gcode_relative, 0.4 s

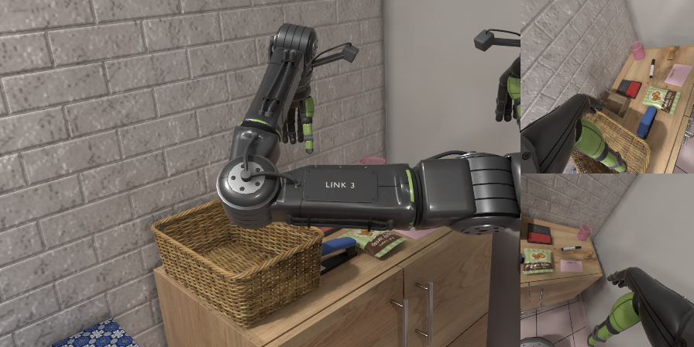R 354 67 325, 0 0 -100, 100 0 0, 96, tips 15 -12 123, 21 106 124, 4 106 125, -13 107 122, -28 104 102. L 353 471 313, -7 -3 -100, -97 -23 8, 96, tips 15 12 123, 21 -106 124, 4 -106 125, -13 -107 122, -28 -104 102. Camera -633 424 591, 94 13 -32, 11 -99 -10

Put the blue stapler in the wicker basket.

T1 G91 G1 X0.5 Y0.1 Z-0.2
T2 G91 G1 X34.0 Y-9.5 Z-88.1 A2.3 B1.1 C17.4 S96.0
